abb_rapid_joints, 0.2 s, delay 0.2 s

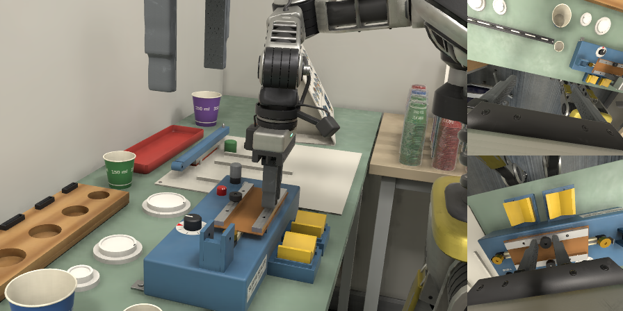R joints 81 8 -103 108 -103 80 -80, 305 34 917, 1 0 -100, -3 100 0, 29. L joints 160 86 -130 116 -72 115 -147, 302 393 1182, 0 0 -100, 0 -100 0, 110. Torso joints 479. Base. Camera 122 837 1261, 28 -90 -32, -95 -31 4
T_ROB_R: MoveAbsJ [81.5,8.1,-102.9,108.0,-103.0,79.6,-79.8], vmax, fine, tool0;
T_ROB_R: g_MoveTo 29.3;
T_ROB_L: MoveAbsJ [160.1,85.6,-129.6,116.1,-71.5,114.9,-147.1], vmax, fine, tool0;
T_ROB_L: g_MoveTo 110.0;
Set_torso [478.5];
Set_base [0.0,0.0,0.0];

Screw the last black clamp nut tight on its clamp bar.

T_ROB_R: MoveAbsJ [84.4,7.6,-105.7,108.1,-101.0,76.2,-125.8], vmax, fine, tool0;
